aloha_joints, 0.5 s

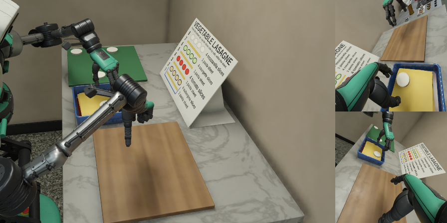R joints 101 75 -63 100 116 -84 -36, 494 -290 161, 0 0 -100, 42 91 0, 96, tips 15 -12 123, 24 104 125, 6 106 125, -10 40 66, -21 39 60. L joints 86 46 -56 122 77 -79 20, 470 49 107, 0 0 -100, -64 77 -1, 63, tips 15 -8 124, 24 -85 125, 6 -86 125, -10 -40 66, -22 -39 59. Torso joints 159. Base. Camera 317 -1045 771, 28 77 -57, 95 -30 6
[1.509, 0.810, -0.981, 2.124, 1.350, -1.379, 0.356, 0.65, 0.015, -0.008, 0.124, 0.024, -0.085, 0.125, 0.006, -0.086, 0.125, -0.010, -0.040, 0.066, -0.022, -0.039, 0.059, 1.757, 1.302, -1.105, 1.749, 2.021, -1.462, -0.621, 1.00, 0.015, -0.012, 0.123, 0.024, 0.104, 0.125, 0.006, 0.106, 0.125, -0.010, 0.040, 0.066, -0.021, 0.039, 0.060, 0.159, 0.000, 0.000, 0.000]

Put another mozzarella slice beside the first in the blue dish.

[1.415, 1.134, -0.868, 2.141, 1.560, -1.296, 0.084, 0.66, 0.015, -0.008, 0.124, 0.024, -0.086, 0.125, 0.006, -0.085, 0.125, -0.010, -0.040, 0.066, -0.021, -0.039, 0.059, 1.757, 1.302, -1.106, 1.750, 2.020, -1.462, -0.621, 1.00, 0.015, -0.012, 0.123, 0.024, 0.106, 0.125, 0.006, 0.107, 0.125, -0.010, 0.040, 0.066, -0.021, 0.039, 0.060, 0.159, 0.000, 0.000, 0.000]
